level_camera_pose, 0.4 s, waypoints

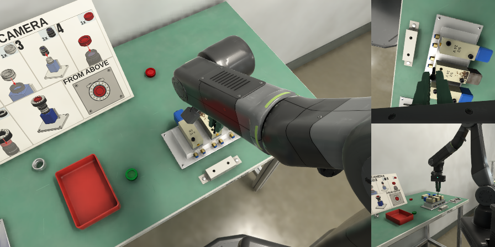R 68 633 338, 0 100 0, -74 0 67, 9. Base. Camera 1594, -1 88 47, 100 1 0
R517658335500600500426500567009 B500500500

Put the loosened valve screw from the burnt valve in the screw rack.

R518663320499600499492501600000
